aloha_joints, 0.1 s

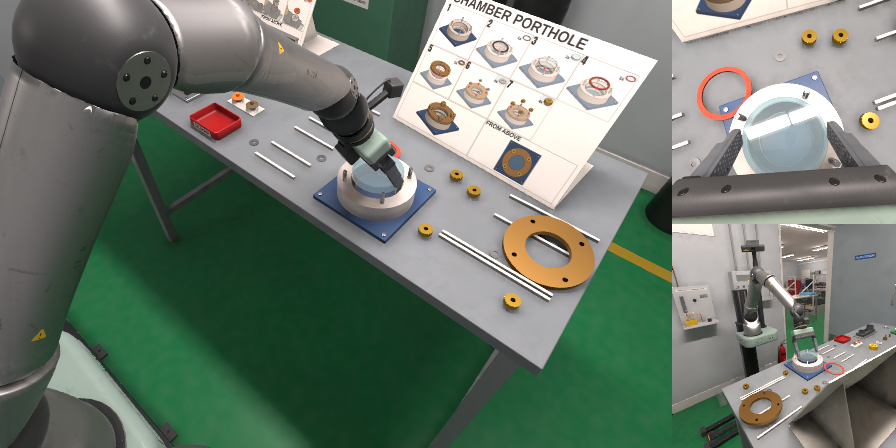R joints 6 34 13 95 -37 27 -133, 696 1 84, 49 -13 -86, -26 -97 0, 96. Torso joints 505. Base. Camera 174 -328 621, 50 41 -76, 66 -75 2
[0.111, 0.598, 0.227, 1.654, -0.647, 0.468, -2.317, 0.88, 0.505, 0.000, 0.000, 0.000]

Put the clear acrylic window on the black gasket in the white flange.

[0.105, 0.604, 0.218, 1.659, -0.655, 0.456, -2.307, 0.77, 0.505, 0.000, 0.000, 0.000]
